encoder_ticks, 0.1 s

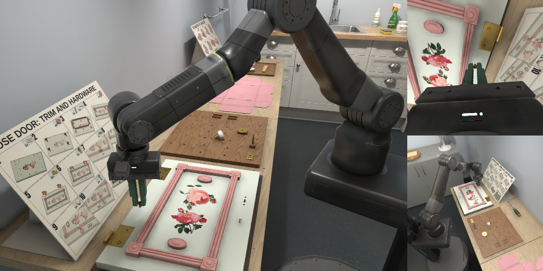R joints -59 58 58 0 64 -68, 440 519 64, -1 0 -100, 79 61 -1, 8. Torso joints 501. Base. Camera -24 922 545, 51 -73 -46, -82 -57 0
1371,2703,2709,2051,2781,1271,8,501,0,0,2048

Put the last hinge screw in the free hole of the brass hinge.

1354,2747,2638,2048,2804,1181,0,501,0,0,2048
